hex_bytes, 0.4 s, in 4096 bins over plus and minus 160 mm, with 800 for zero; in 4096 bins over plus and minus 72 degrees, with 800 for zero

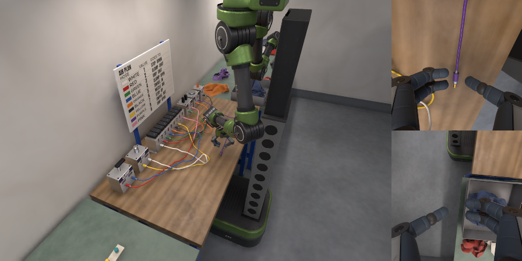R 604 692 1581, -4 99 -16, -97 0 25, 27, tips 0 -22 129, 12 21 131, -12 21 130. L 139 923 1003, 1 100 0, 95 -1 -31, 26, tips 0 22 130, 12 -21 131, -12 -21 131. Base. Camera 969, -2 62 78, 100 3 0

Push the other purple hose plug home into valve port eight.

800800800800800800C898008008008008008008008008006F07FB9C37DF7F77F1C96800800800800800800800800800800800800
